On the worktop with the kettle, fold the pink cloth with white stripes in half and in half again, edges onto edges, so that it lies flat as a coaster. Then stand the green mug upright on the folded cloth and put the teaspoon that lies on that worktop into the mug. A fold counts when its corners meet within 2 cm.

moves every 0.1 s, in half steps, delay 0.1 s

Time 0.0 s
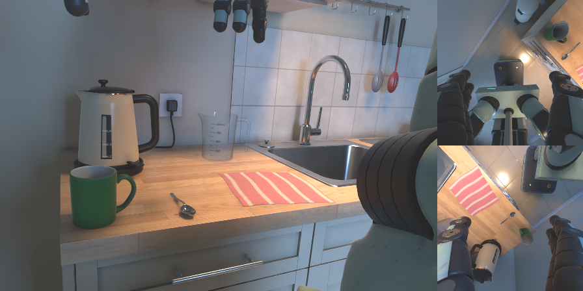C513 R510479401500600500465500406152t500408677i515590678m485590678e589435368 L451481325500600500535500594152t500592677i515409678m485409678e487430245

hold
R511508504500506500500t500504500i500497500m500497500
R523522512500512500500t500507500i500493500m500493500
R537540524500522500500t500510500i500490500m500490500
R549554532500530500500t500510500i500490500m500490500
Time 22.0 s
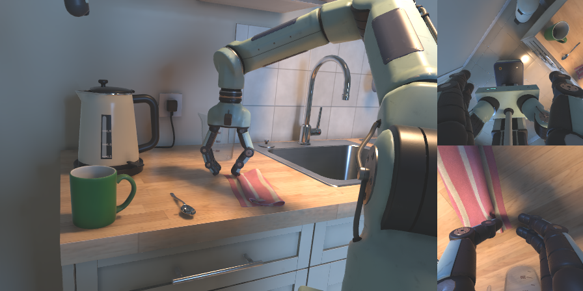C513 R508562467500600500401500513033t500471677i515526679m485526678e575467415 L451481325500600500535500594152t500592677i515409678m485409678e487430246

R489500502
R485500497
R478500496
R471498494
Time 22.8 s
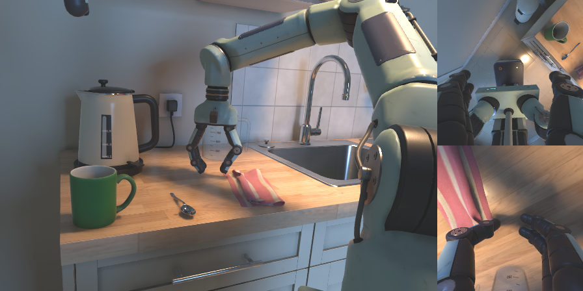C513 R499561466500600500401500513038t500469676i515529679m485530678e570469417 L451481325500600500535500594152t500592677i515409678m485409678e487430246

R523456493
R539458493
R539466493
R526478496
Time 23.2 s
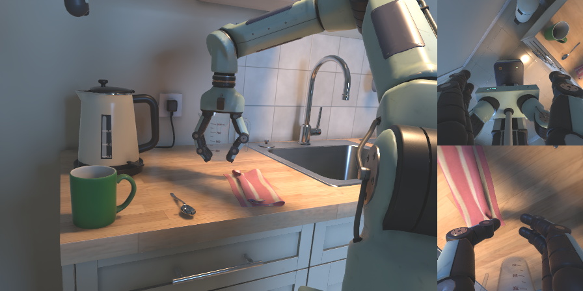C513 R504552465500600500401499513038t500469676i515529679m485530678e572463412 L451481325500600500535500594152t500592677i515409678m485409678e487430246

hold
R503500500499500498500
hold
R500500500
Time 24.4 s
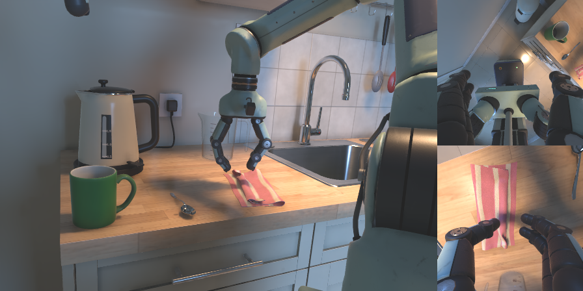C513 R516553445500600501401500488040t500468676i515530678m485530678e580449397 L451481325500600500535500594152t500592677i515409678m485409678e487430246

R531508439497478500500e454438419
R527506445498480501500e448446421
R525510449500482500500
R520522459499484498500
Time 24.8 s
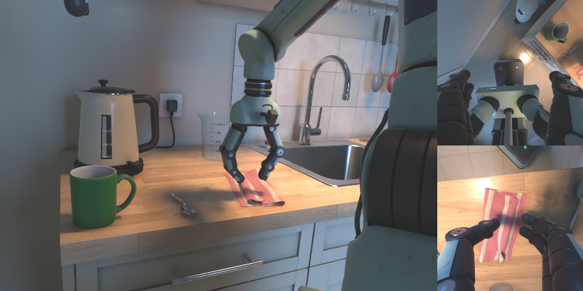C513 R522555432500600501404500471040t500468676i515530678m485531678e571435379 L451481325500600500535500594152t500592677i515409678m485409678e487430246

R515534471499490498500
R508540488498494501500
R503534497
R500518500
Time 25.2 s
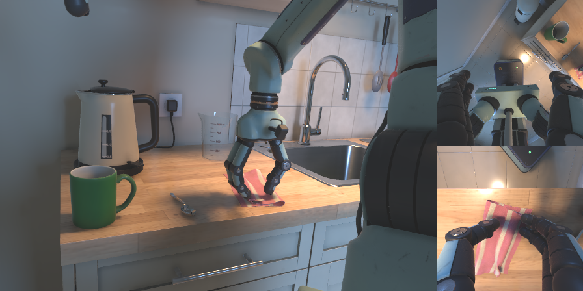C513 R525562427500600500406500465040t500468676i515530678m485531678e569434376 L451481325500600500535500594152t500592677i515409678m485409678e487430246

hold
hold
hold
R497500500t500501500i500498500m500499500
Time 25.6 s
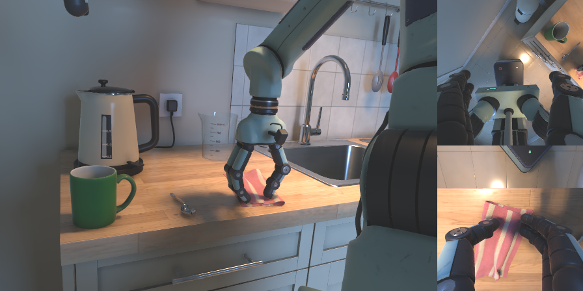C513 R525563427500600500406500465040t500468676i515530678m485531678e572436380 L451481325500600500535500594152t500592677i515409678m485409678e487430246

R494502500500500503500t500504500i500495500m500495500
R493500498t500505500i500494500
R495500497t500505500i500494500m500495500
R495500497t500505500i500494500m500495500
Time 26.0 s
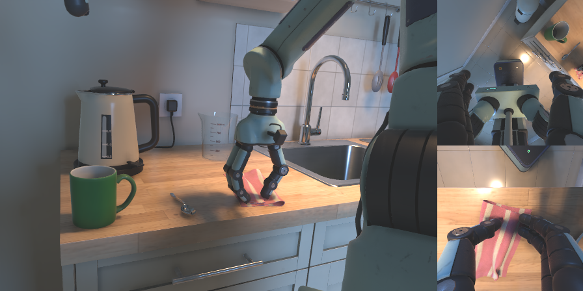C513 R523563427499600500406499465032t500472676i515526678m485527678e573436380 L451481325500600500535500594152t500592677i515409678m485409678e487430246

R495500497t500505500i500494500m500495500
R495500497t500505500i500494500m500495500
R495500497t500505500i500494500m500495500
R493500498t500505500i500494500m500495500
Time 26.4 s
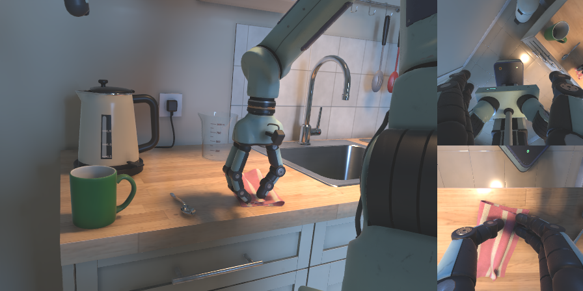C513 R522564426499600500406499465020t500478676i515519678m485521678e573436380 L451481325500600500535500594152t500592677i515409678m485409678e487430246

R493500498t500505500i500494500m500495500
R493500498t500505500i500494500m500495500
R495500497t500505500i500494500m500495500
Rt500505500i500494500m500495500
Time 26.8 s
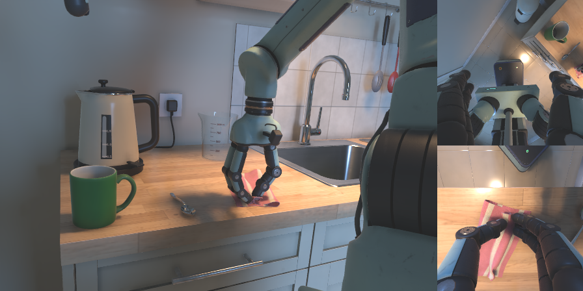C513 R521564426499600500406499465008t500484676i515512679m485515678e573437381 L451481325500600500535500594152t500592677i515409678m485409678e487430246

R497498500t500505500i500494499m500495500
R492490497t500505500i500494499m500495500
R485484495499500498500t500505500i500494500m500495500
R479486491500500497500t500505500i500496500m500495500
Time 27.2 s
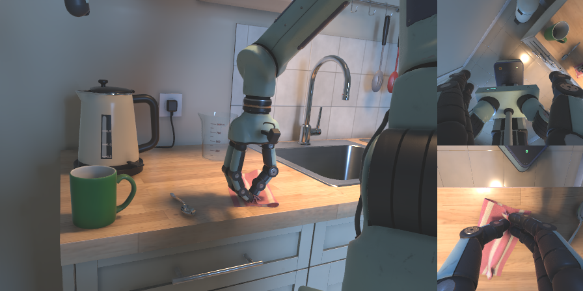C513 R520562426499600500406499465000t500489677i515507678m485510678e573436381 L451481325500600500535500594152t500592677i515409678m485409678e487430246

R477492491t500506500m500495500
R477500491t500502499m500499500
R478506490t500508497i500492497m500495498
R486506493t500513494i500488495m500491496
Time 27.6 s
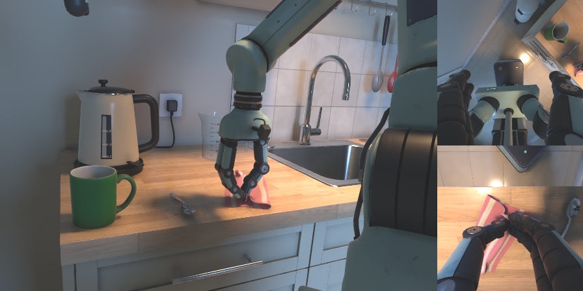C513 R515561424500600500406500465000t500490678i515507680m485507679e572437382 L451481325500600500535500594152t500592677i515409678m485409678e487430246

Rt500516493i500486494m500489495
hold
R500500500
Rt500515493
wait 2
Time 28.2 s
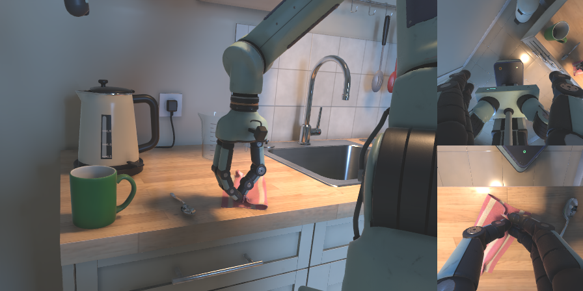C513 R514562423500600500406500465000t500491677i515506680m485506678e573438384 L451481325500600500535500594152t500592677i515409678m485409678e487430246

R496500498t500509495i500493496m500495497
R492500497t500493498i500508498m500509499
R489500496t500481499i500519498m500521500
R489500496t500478500i500521499m500523500
R489502496t500483501i500519501
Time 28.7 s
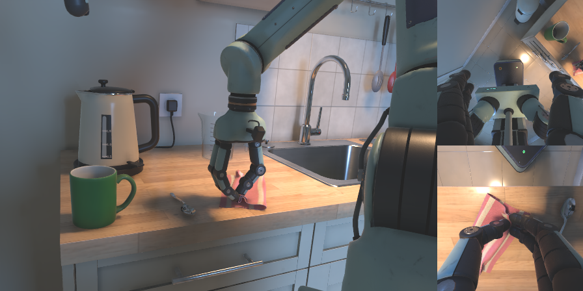C513 R512562423500600500406500465004t500485676i515512677m485513677e573439385 L451481325500600500535500594152t500592677i515409678m485409678e487430246

R489502496i500510500m500508500
R488500495t500498500i500504500
R488500495i500501500
R479498491
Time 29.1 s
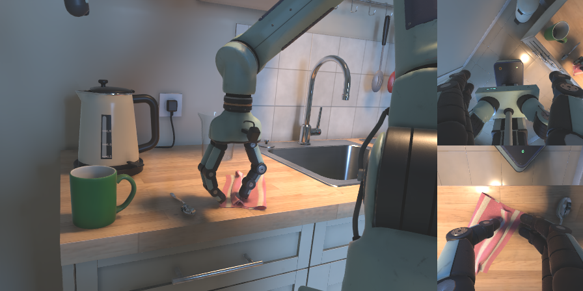C513 R510562422500600500406500465038t500469677i515529678m485529678e573440387 L451481325500600500535500594152t500592677i515409678m485409678e487430246

R471494488
R464490489
R465486493
R477474510
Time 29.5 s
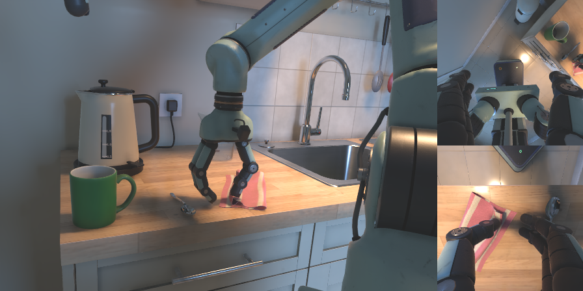C513 R504561420500600500406500465038t500469677i515529678m485529678e572442390 L451481325500600500535500594152t500592677i515409678m485409678e488430246

R492462528500502500500
R508464552500510500500
R520480572500518500500
R528494584500524500500e510520523
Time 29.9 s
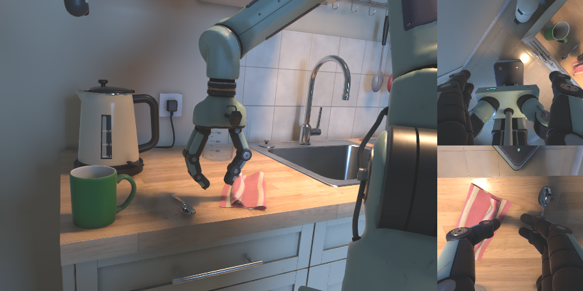C513 R502554425500600500405500467038t500469677i515530678m485529678e572442390 L451481324500600500535500594152t500592677i515409678m485409678e487430246

R531500585500526500500e508522528
R529500583500528500500e509526532
R531500585502528499500e510530533
R531502582502526499500e506530532
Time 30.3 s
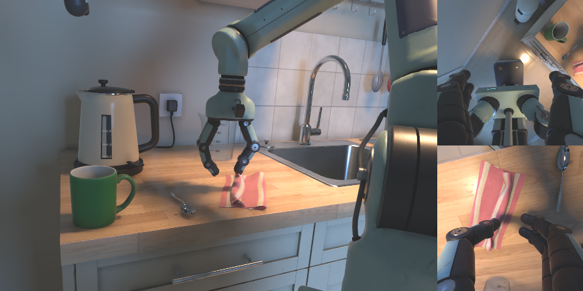C513 R508554443500600499401499486038t500469677i515530678m485529678e574447396 L451481325500600500535500594152t500592677i515409678m485409678e487430246

R528502576502524499500e504528529
R523502560502518499500
R515500542503514500500
R507500523
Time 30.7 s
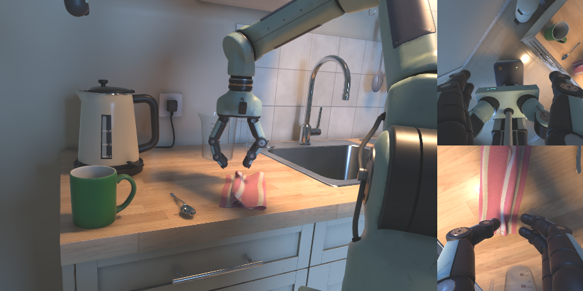C513 R514554459500600499400500503038t500469677i515530678m485529678e575454403 L451481325500600500535500594152t500592677i515409678m485409678e487430246

R502498509
R500500500500500500500
hold
hold
R508510501500508500500
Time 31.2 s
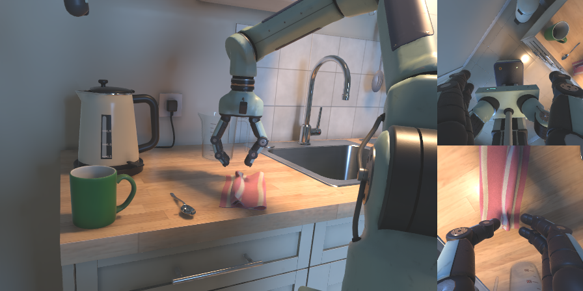C513 R515554462500600500400500506038t500469677i515530678m485529678e576455404 L451481325500600500535500594152t500592677i515409678m485409678e488430246

R517520501500514500500
R515528503500510500500
R507530502500504500500
R503528500
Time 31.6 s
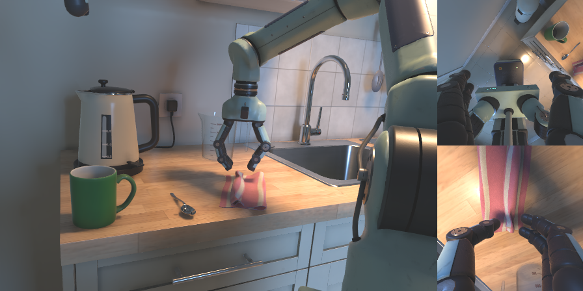C513 R517558462500600500401500512038t500469677i515529678m485529678e577456405 L451481325500600500535500594152t500592677i515409678m485409678e487430246

R500524500
R499514498
R499506498
hold
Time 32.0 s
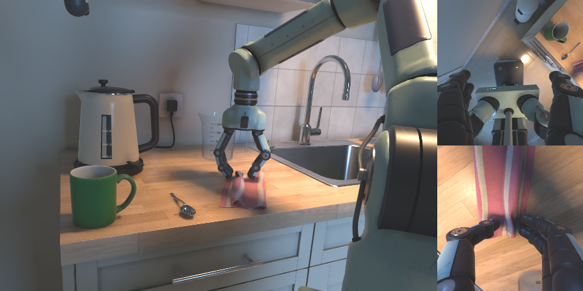C513 R518563462500600500401500513038t500469677i515529678m485529678e577458407 L451481325500600500535500594152t500592677i515409678m485409678e488430246

hold
R498498501t500504500i500497500m500497500
R496498501t500505500i500495500m500496500
R494500500t500505500m500496500
R494500500t500505500i500495500m500496500
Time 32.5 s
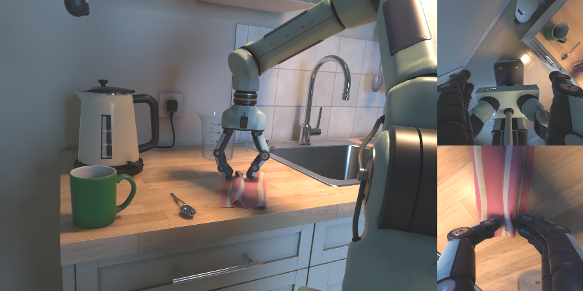C513 R517563462500600500401500513033t500472677i515527678m485527678e577458407 L451481325500600500535500594152t500592677i515409678m485409678e488430246

Rt500505500i500495500m500496500
R496500501t500505500i500495500m500496500
R494500500t500505500i500495500m500496500
R494500500t500505500i500495500m500496500
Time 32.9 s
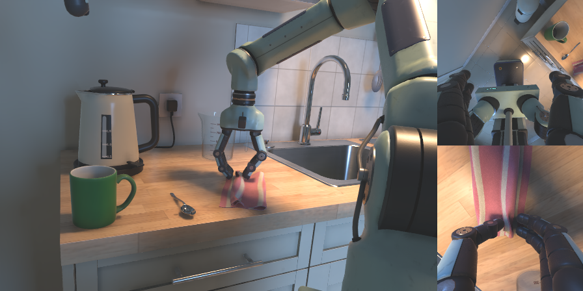C513 R516563462500600500401500513022t500478677i515522678m485523678e577459407 L451481325500600500535500594152t500592677i515409678m485409678e487430246

R496500501t500505500i500495500m500496500
R496500501t500505500i500495500m500496500
R494498500t500505500i500495500m500496500
R494498500t500505500i500495500m500496500
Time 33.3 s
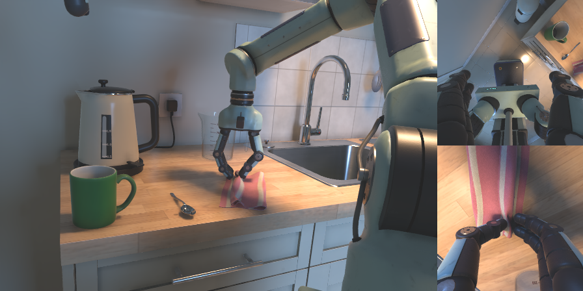C513 R515563463500600500401500513011t500484677i515516678m485518678e576459408 L451481325500600500535500594152t500592677i515409678m485409678e488430246

Rt500505500i500495500m500496500
R498500501t500505500i500495500m500496500
R490494504t500505500i500495500m500496500
R480488504t500505500i500495500m500495500
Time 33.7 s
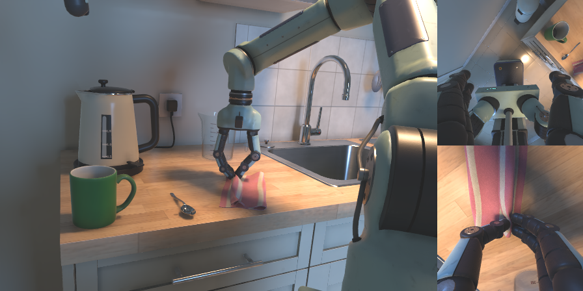C513 R514563463500600500401500513000t500490677i515510678m485514678e576459408 L451481325500600500535500594152t500592677i515409678m485409678e488430246

R476494505t500505500i500495500m500495500
R476502505i500494499m500495500
R485504505i500494499m500495500
Rt500502499i500497499m500495500
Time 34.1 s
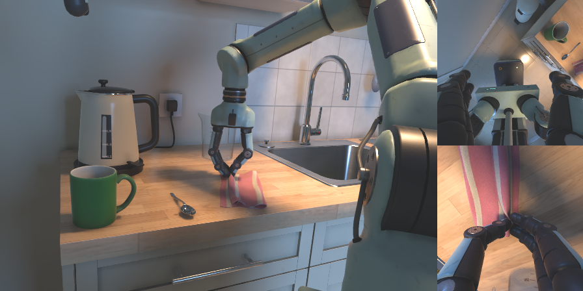C513 R510562464500600500401500513000t500492678i515509680m485509678e573461410 L451481325500600500535500594152t500592677i515409678m485409678e488430246

Rm500494499
Rt500509496i500492497m500495498
R500500500t500514494i500489495m500492496
R497500500
R493500501t500505496i500497497m500499498
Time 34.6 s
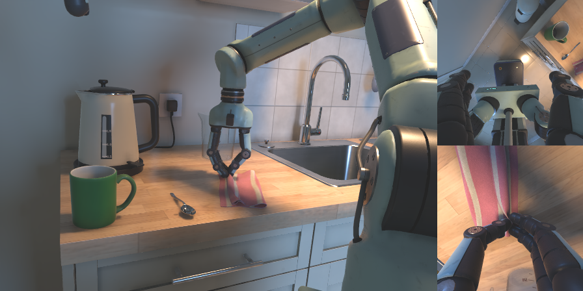C513 R509562464500600500401500513000t500492678i515508680m485507679e573461411 L451481325500600500535500594152t500592677i515409678m485409678e488430246

R490500501t500491498i500508498m500509499
R489500502t500484499i500514499m500514500
R487500500t500483500i500516500m500515500
R487500500t500490500i500510500m500509500
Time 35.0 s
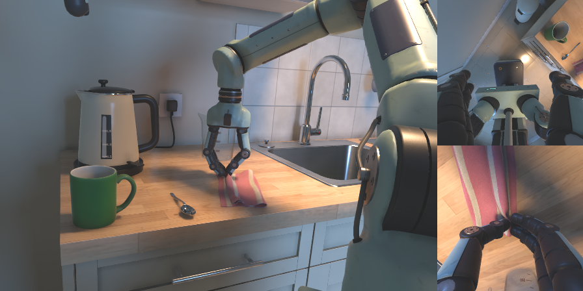C513 R507562464500600500401500513005t500486676i515513678m485514678e572462411 L451481325500600500535500594152t500592677i515409678m485409678e488430246

R487502500i500504500
R482502497e486500502
R478502493
R477500486
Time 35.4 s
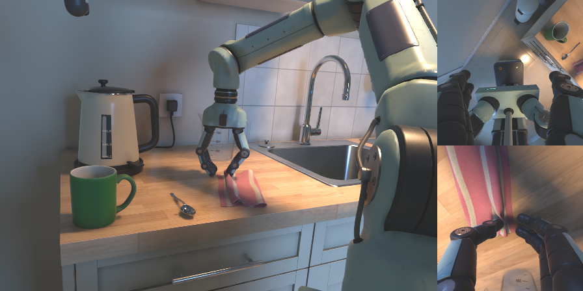C513 R504563464500600500401500513024t500476676i515523678m485523678e570463412 L451481325500600500535500594152t500592677i515409678m485409678e488430246

R483500480
R489500475
R495500470
R500500466
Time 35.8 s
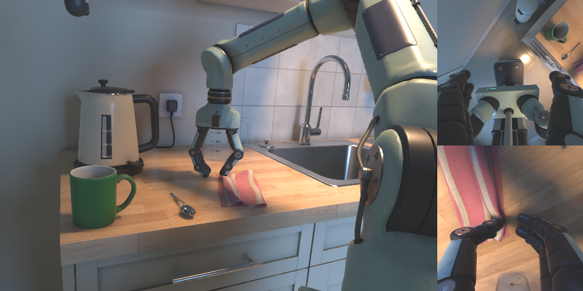C513 R501563460500600500401500513025t500476676i515523678m485523678e568462412 L451481325500600500535500594152t500592677i515409678m485409678e488430246

R500500466
R500498466
R501498465
R502500466
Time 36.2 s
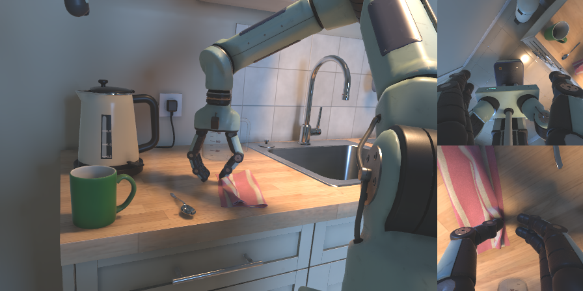C513 R500563453500600500401500513025t500476676i515523678m485523678e570459409 L451481325500600500535500594152t500592677i515409678m485409678e487430246

R501500467
R499500469
R499500472
R501500483
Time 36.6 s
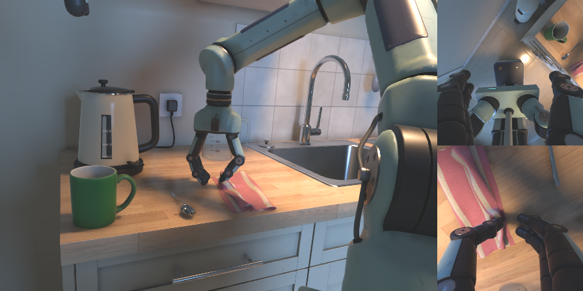C513 R501563446500600500401500513024t500476676i515523678m485523678e571456406 L451481325500600500535500594152t500592677i515409678m485409678e487430246

hold
hold
R506480498500494503500
R517462496500486503500t500503500i500496500m500497500e511468467
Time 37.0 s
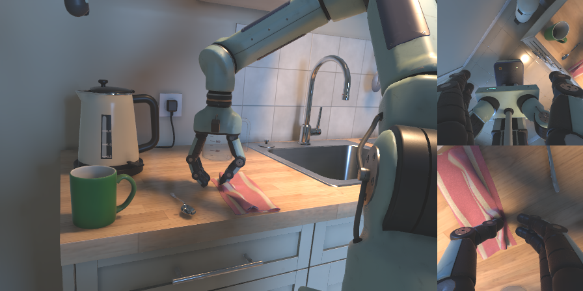C513 R501563444500600500401500513024t500476676i515523678m485523678e571455405 L451481325500600500535500594152t500592677i515409678m485409678e487430246

R538462491500478506500t500504500i500495500m500496500
R552474490498472507500m500496500e524456445
R566488488498468507500t500504500i500495500m500496500e512450434
R570496487499468508500t500504500i500495500m500496500e498448430
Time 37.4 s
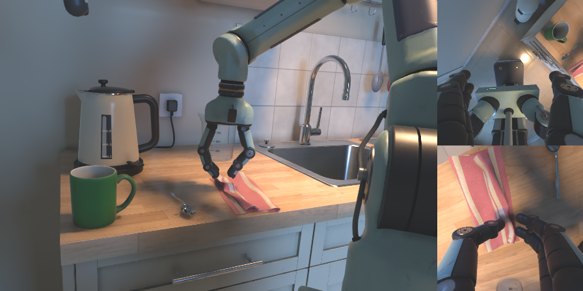C513 R508556443496600500400496498018t500479676i515519678m485519678e575447396 L451481325500600500535500594152t500592677i515409678m485409678e487430246

R569504485499470508500i500495500m500496500e496458440
R560510487498472507500t500504500m500496500
R539524493498482504500t500499500i500499500m500500501
R517534498t500504499i500497499m500497499
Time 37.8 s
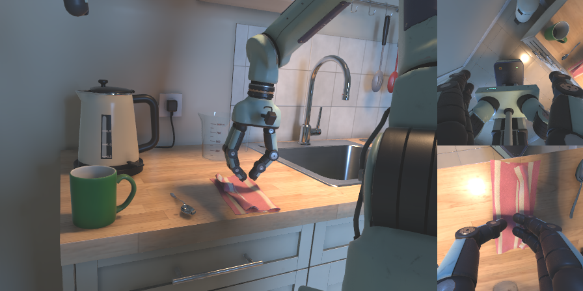C513 R521557440491600498403490476009t500483676i515514678m485515678e574438384 L451481324500600500535500594152t500592677i515409678m485409678e487430246

R504534499t500501500i500499500m500498500
R500526500i500498499m500497499
R499514498t500505498i500495498m500495498
Rt500501501i500501501m500500501
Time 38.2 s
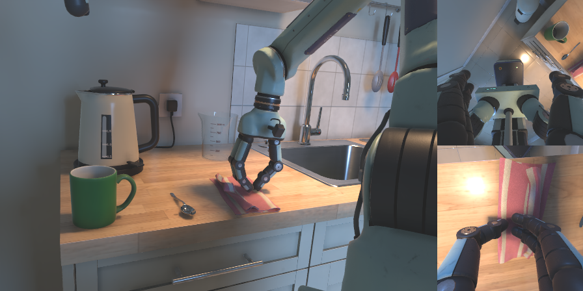C513 R523563440490599497404490473005t500485676i515512678m485513678e578441388 L451481325500600500535500594152t500592677i515409678m485409678e487430246

Rt500501500i500499500m500499500
Rt500497501i500503501m500502501
Rt500498501
R497502500t500495502i500505501m500504501
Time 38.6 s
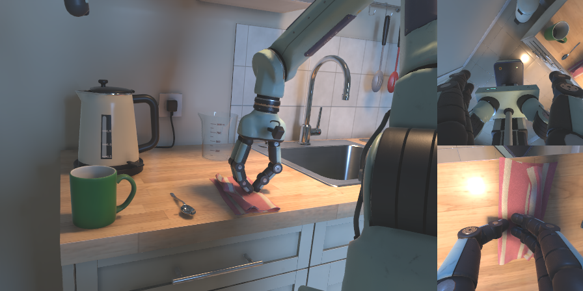C513 R523564439490599497404490473002t500487675i515511677m485512678e578442388 L451481325500600500535500594152t500592677i515409678m485409678e487430246

R493502498502500499500t500490501i500508500m500507500
R492502497500500497500t500485501i500510500m500510500
R490502498500500497500t500481501i500511500m500512500
R490502498502500496500t500479500i500512500m500512500
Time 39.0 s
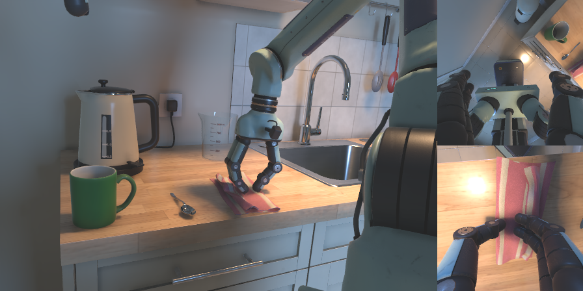C513 R522563439491600498404491473019t500478676i515520678m485519678e577442388 L451481325500600500535500594152t500592677i515409678m485409678e487430246

R490502498502500496500t500478500i500512500m500512500
R492504497500500497500t500478499i500512500m500512500
R490504498500500497500t500480499i500512500m500512500
R492502497t500482499i500512500m500512500
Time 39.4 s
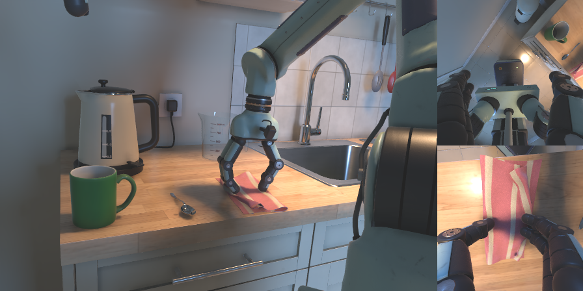C513 R520564439494600499404494473057t500454675i515534678m485534678e576442389 L451481325500600500535500594152t500592677i515409678m485409678e487430246

R489502496t500484499i500512500m500512500
R489502496500500500500t500487499i500512500m500511500
R490500498t500492500m500508500
R490500498500500497500t500498501
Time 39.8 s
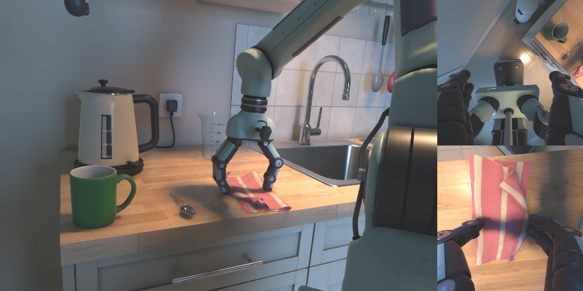C513 R518564438495600499404495473089t500436674i515548678m485547678e576443391 L451481325500600500535500594152t500592677i515409678m485409678e487430246

R490500498t500505502i500496500m500497500
R490500498t500515502i500491500m500491500
R490498495t500506501i500501500m500501500
R490500495t500506501
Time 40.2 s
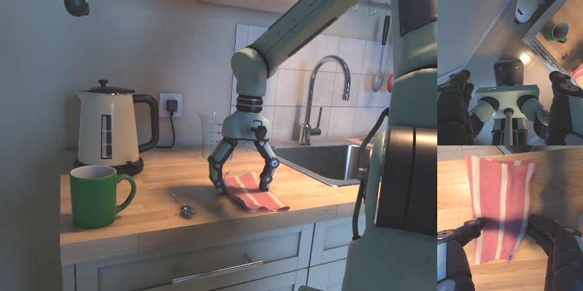C513 R516564438497600499404496473080t500442676i515545678m485545678e575444392 L451481325500600500535500594152t500592677i515409678m485409678e487430246

R490502498i500499500m500499500
R492502499t500509500i500491499m500491499
R494502500500500500500t500514500i500486499m500486499
Rt500511499i500491499m500491499
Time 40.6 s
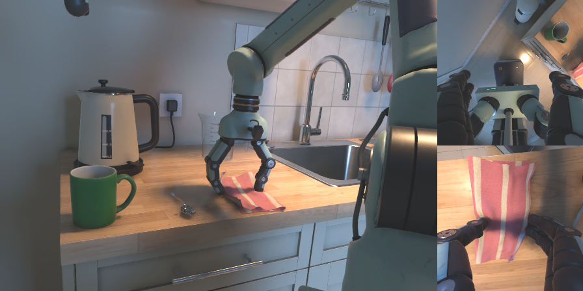C513 R514564437497600499404497473073t500447676i515543678m485543678e574444392 L451481325500600500535500594152t500592677i515409678m485409678e487430246

Rt500507500i500494500m500494500
Rt500504500i500495500m500495500
Rt500502500i500497500m500497500
Ri500498500m500498500
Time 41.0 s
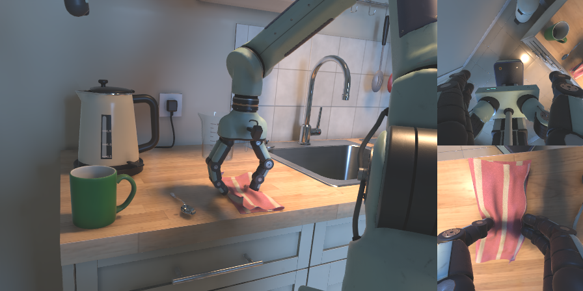C513 R514564437497600499404497473056t500456676i515534677m485534677e574444393 L451481325500600500535500594152t500592677i515409678m485409678e487430246

Rt500501500i500498500m500499500
Ri500499501
R500500500
R499492498t500500501i500503501m500503501
R496480498500500500500t500498500i500508500m500508501
R493466498502500496500t500497500i500512500m500512501
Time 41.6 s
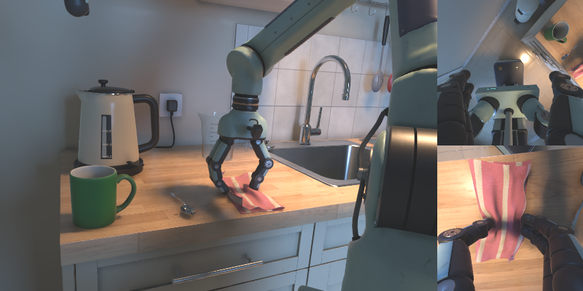C513 R514563437497600499404497474055t500456677i515534678m485534678e574444392 L451481325500600500535500594152t500592677i515409678m485409678e487430246

R489456496502500493500t500497500m500510500
R493452498
R501456502
R504472502
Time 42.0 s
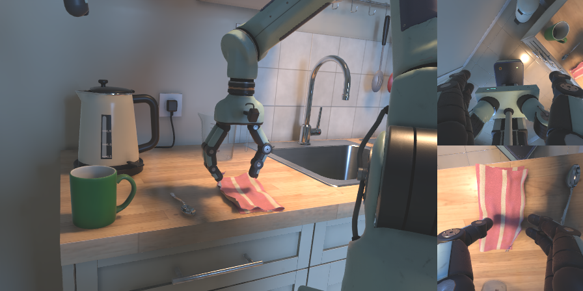C513 R513554437500600500404500474069t500453677i515545678m485545678e572440388 L451481325500600500535500594152t500592677i515409678m485409678e487430246

Ri500501500
hold
hold
hold
